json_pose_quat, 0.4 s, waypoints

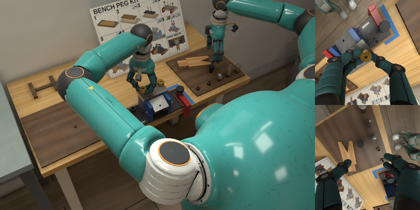R 515 -308 142, -1 0 -100, -93 38 0, 76, tips 0 -47 146, 12 46 147, -12 46 147. L 499 36 128, -1 0 -100, 67 74 -1, 17, tips 0 16 145, 12 -20 147, -12 -16 147. Base. Camera -182 425 934, 54 -37 -75, -53 -85 3
{"right": {"position": [0.515, -0.308, 0.142], "rotation": [0.003, 0.558, -0.830, 0.000], "gripper": 0.076, "thumb": [0.000, -0.047, 0.146], "index": [0.012, 0.046, 0.147], "middle": [-0.012, 0.046, 0.147]}, "left": {"position": [0.499, 0.036, 0.128], "rotation": [0.005, -0.357, -0.934, 0.002], "gripper": 0.017, "thumb": [0.000, 0.016, 0.145], "index": [0.012, -0.020, 0.147], "middle": [-0.012, -0.016, 0.147]}, "base": [0.000, 0.000, 0.000]}

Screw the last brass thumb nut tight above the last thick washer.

{"right": {"position": [0.515, -0.307, 0.142], "gripper": 0.077}, "left": {"position": [0.498, 0.035, 0.128], "rotation": [0.005, -0.726, -0.687, 0.002], "gripper": 0.002, "thumb": [0.000, 0.003, 0.140], "index": [0.012, -0.011, 0.144], "middle": [-0.012, -0.006, 0.143]}}
